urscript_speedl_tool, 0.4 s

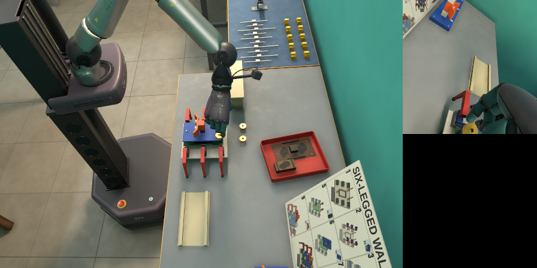R -21 839 613, 0 100 0, -26 0 -97, 20, tips 15 22 125, 15 71 126, 6 44 74, -10 40 66, -22 39 59. Base. Camera 972, -9 81 58, 99 12 0

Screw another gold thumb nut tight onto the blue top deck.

speedl(in_tool([0.087, -0.085, 0.106, 0.00, -0.01, -0.65]), a=5)
rq_move(201)
set_thumb([0.000, 0.000, 0.000])
set_index([0.000, 0.000, 0.000])
set_middle([0.000, 0.000, 0.000])
set_ring([0.000, 0.000, 0.000])
set_little([0.000, 0.000, 0.000])
set_base([0.000, 0.000, 0.000])
